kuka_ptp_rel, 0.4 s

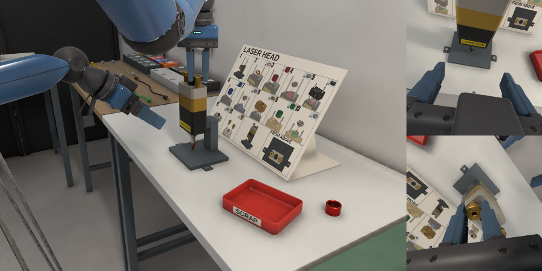R joints -38 44 64 0 -108 -9, 543 153 240, 0 0 -100, -74 68 0, 25. L joints 3 -28 125 14 -48 -18, 427 198 149, 75 -13 -65, -17 -99 0, 94. Torso joints 819. Base. Camera 15 -511 453, 58 71 -40, 77 -63 0

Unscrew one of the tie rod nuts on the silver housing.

R: PTP_REL {A1 -0.02, A2 0.15, A3 -0.25, A4 -0.07, A5 -0.07, A6 -51.33}
R: GRIP(15.5)
